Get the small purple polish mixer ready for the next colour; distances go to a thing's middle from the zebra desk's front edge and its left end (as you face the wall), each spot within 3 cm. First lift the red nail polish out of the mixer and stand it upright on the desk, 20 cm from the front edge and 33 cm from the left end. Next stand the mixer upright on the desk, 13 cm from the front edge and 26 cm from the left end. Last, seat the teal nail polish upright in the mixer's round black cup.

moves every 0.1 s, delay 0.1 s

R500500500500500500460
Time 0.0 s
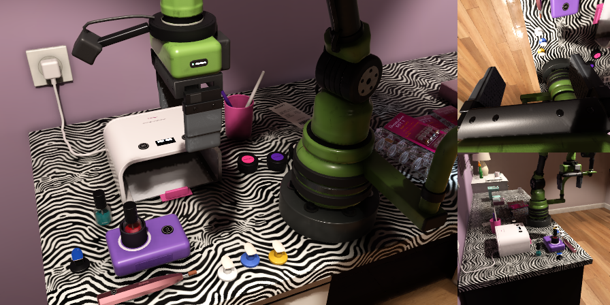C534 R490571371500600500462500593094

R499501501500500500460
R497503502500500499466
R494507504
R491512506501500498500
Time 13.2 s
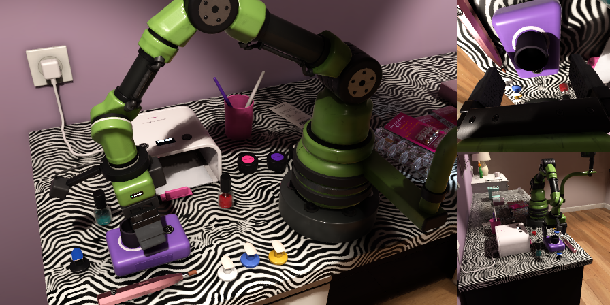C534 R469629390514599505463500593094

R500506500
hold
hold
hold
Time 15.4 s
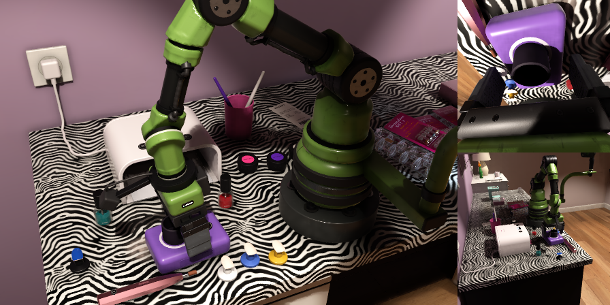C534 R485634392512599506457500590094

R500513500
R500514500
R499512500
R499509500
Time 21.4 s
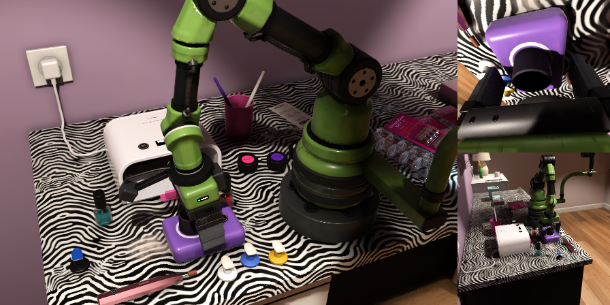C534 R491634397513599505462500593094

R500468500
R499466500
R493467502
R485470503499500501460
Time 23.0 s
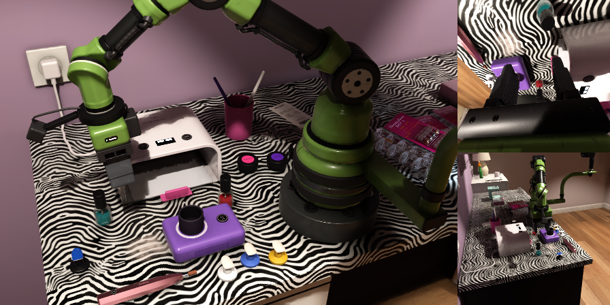C534 R456616406509600503462501593050

R475511507
R481515505
R488517504
R493516502
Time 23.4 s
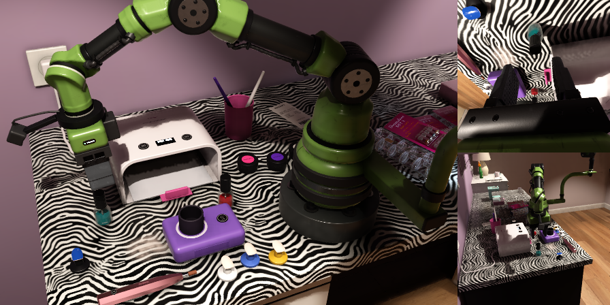C534 R448619408509600503462501593050

R496513501
R498509500
R499505500
hold
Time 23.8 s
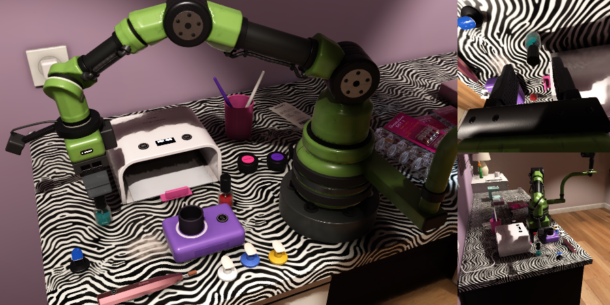C534 R446624409508600503462501593050

hold
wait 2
R500503500
R500507500
R501514500
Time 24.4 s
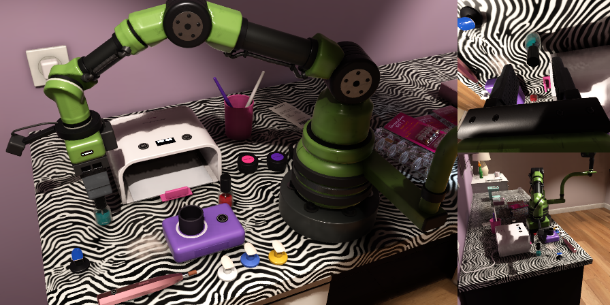C534 R446624409508600503462501593050

R501518500
R501522500
R501523500
R500520500
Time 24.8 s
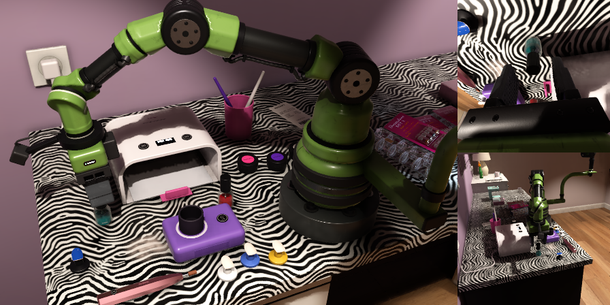C534 R447629409508600503462501593050

R500516500
R500509500
hold
hold
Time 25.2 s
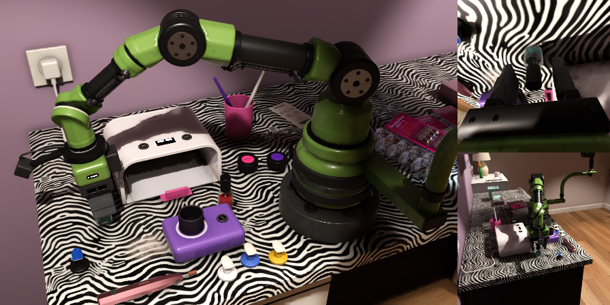C534 R447635409508600503462501593050

R500500500500500500495
hold
R500500500500500500495
hold
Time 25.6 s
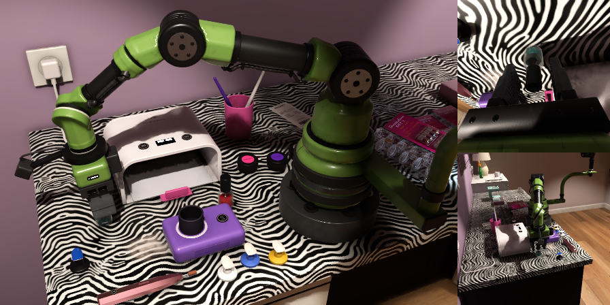C534 R447635409508600503462501593045

R500500500500500500495
hold
R500500500500500500495
hold
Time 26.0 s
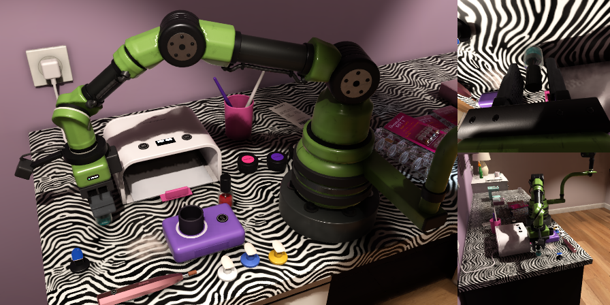C534 R447635409508600503462501593035

R500500500500500500495
hold
R500500500500500500495
hold
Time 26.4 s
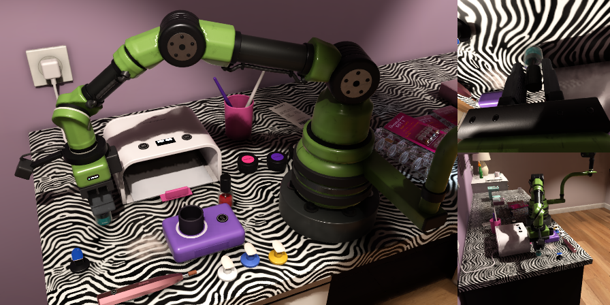C534 R447635409508600503462501593025

R500500500500500500495
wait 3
R500498499500500500495
R500496499
R500493499
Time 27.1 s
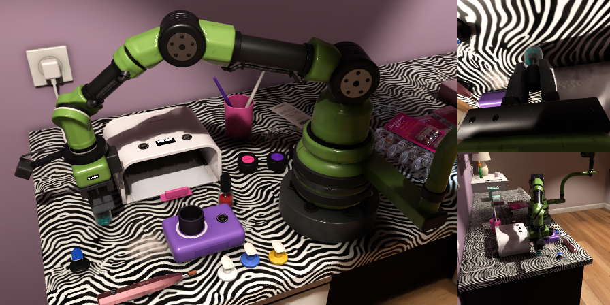C534 R447635409508600503462501593019

R500489499500500500504
R500485499
R501481499
R501477499
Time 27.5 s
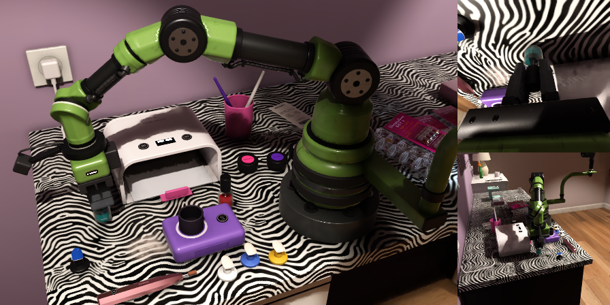C534 R447632408508600503462501593018

R501474499
R502472498
R504471498
R510471497
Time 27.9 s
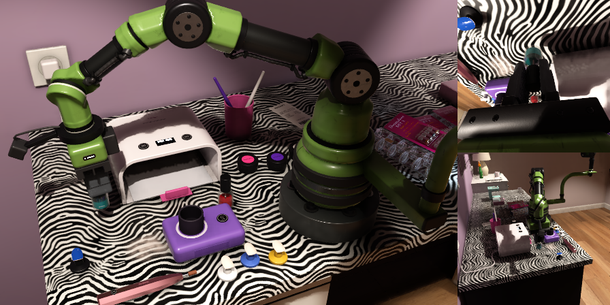C534 R447624408508600503462501593018

R515472495
R523477492
R529483491
R534489490
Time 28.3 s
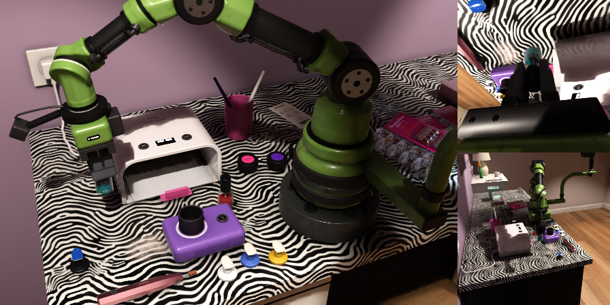C534 R451615406508600503462500593018

R535493489
R536495489
R536496489
R535496490
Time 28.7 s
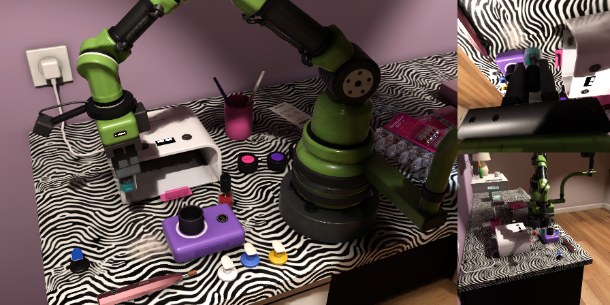C534 R463612403508600503462500593018

R534496490
R532497491
R531497490
R529499491
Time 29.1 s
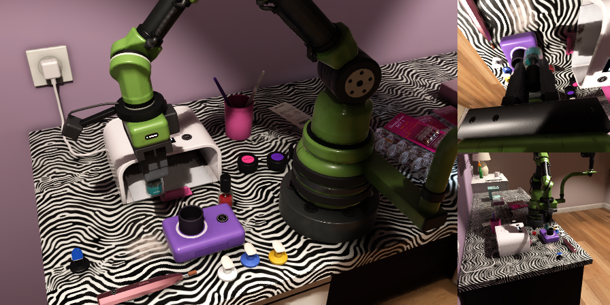C534 R474611400508600503462500593018

R527501491
R523505492
R519509494
R513512496
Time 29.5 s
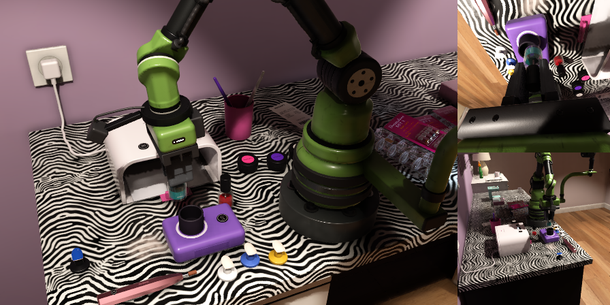C534 R483611397508600503462500593018

R509513498
R504511499
R502507499
R501504499
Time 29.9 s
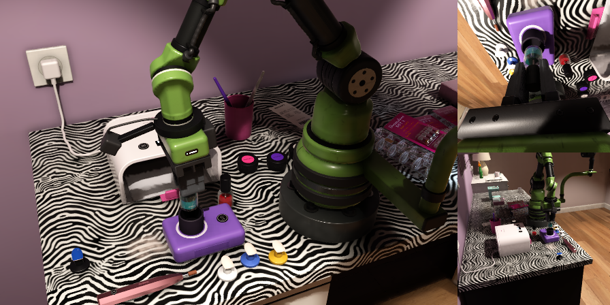C534 R487615396508600503462501593018

hold
hold
hold
R499501500
R499503500
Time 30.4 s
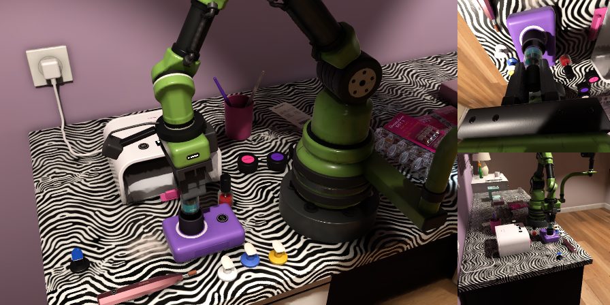C534 R487616395508600503462501593018

R499505500
R500508500
R500510501
R500512501
